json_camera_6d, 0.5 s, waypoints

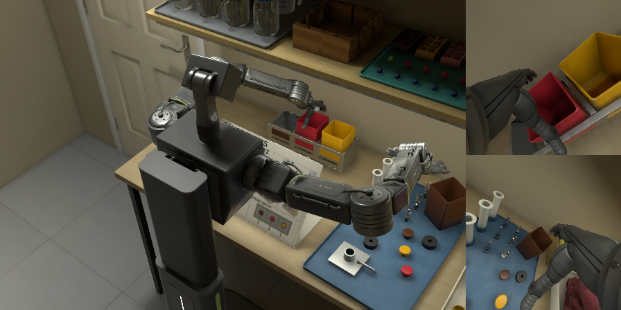R 569 82 1577, 6 75 66, 80 -44 42, 81, tips 12 -31 88, 17 110 90, 3 110 91, -11 111 87, -26 105 70. L 309 -130 2002, 6 77 64, -62 53 -58, 81, tips 13 31 88, 18 -111 90, 3 -110 91, -11 -111 88, -26 -105 69. Base. Camera 1391, -6 -75 -66
{"right": {"position": [0.569, 0.082, 1.577], "rotation": [-0.599, -0.502, 0.624, 0.799, -0.435, 0.416], "gripper": 0.081, "thumb": [0.012, -0.031, 0.088], "index": [0.017, 0.110, 0.090], "middle": [0.003, 0.110, 0.091], "ring": [-0.011, 0.111, 0.087], "little": [-0.026, 0.105, 0.070]}, "left": {"position": [0.309, -0.130, 2.002], "rotation": [0.779, 0.365, -0.510, -0.624, 0.528, -0.575], "gripper": 0.081, "thumb": [0.013, 0.031, 0.088], "index": [0.018, -0.111, 0.090], "middle": [0.003, -0.110, 0.091], "ring": [-0.011, -0.111, 0.088], "little": [-0.026, -0.105, 0.069]}, "base": [0.000, 0.000, 0.000]}

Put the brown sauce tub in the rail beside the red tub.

{"right": {"position": [0.569, 0.082, 1.577], "rotation": [-0.598, -0.502, 0.624, 0.799, -0.436, 0.415], "gripper": 0.081, "thumb": [0.012, -0.031, 0.089], "index": [0.017, 0.110, 0.090], "middle": [0.003, 0.110, 0.091], "ring": [-0.011, 0.111, 0.088], "little": [-0.025, 0.105, 0.070]}, "left": {"position": [0.286, -0.170, 1.980], "rotation": [0.776, 0.368, -0.512, -0.627, 0.530, -0.570], "gripper": 0.081, "thumb": [0.013, 0.031, 0.088], "index": [0.018, -0.111, 0.090], "middle": [0.003, -0.111, 0.090], "ring": [-0.011, -0.111, 0.088], "little": [-0.026, -0.105, 0.071]}, "base": [0.000, 0.000, 0.000]}
